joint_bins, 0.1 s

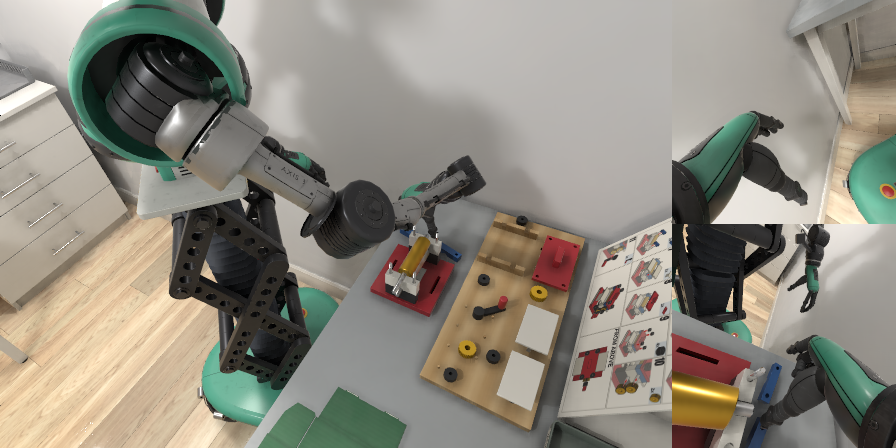R joints 43 22 -64 60 88 -75 -100, 407 -69 826, 0 0 -100, -54 84 0, 71, tips 15 -11 123, 16 106 124, 6 43 77, -10 41 66, -21 39 60. L joints -49 11 0 110 1 -23 10, 185 247 744, 0 0 -100, -100 0 0, 96, tips 15 12 123, 21 -106 124, 4 -106 125, -13 -107 122, -28 -104 102. Torso joints 412. Base. Camera 126 -722 1579, 10 69 -72, 97 -24 -9

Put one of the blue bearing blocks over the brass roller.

128 128 128 128 128 128 128 175 128 133 129 127 126 129 128 128 128 128 128 128 128 128 128 128 128 128 128 128 128 128 255 128 128 128 128 128 128 128 128 128 128 128 128 128 128 128 128 128 128 128
